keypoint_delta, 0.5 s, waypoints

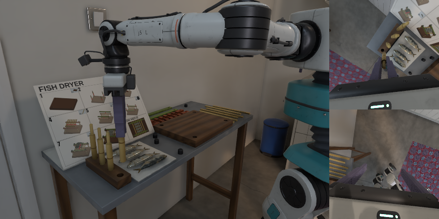R 746 149 1059, 0 100 0, 82 0 -57, 128. L -124 244 559, -1 100 0, -4 0 100, 16. Base. Camera 412, 0 31 95, 100 0 0

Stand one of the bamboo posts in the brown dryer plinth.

R500500500 L629493640502500484501500516 B500500500
